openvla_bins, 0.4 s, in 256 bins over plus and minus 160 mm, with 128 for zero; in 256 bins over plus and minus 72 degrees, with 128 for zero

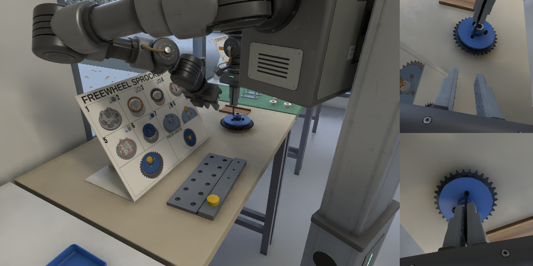R 131 -118 1038, 0 89 45, -76 -29 58, 5. L 40 -93 905, 37 35 86, 86 24 -46, 24. Base. Camera 1358, 0 -89 -45

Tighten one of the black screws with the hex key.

128 125 126 128 66 97 1 128 128 128 128 128 128 57 128 128 128
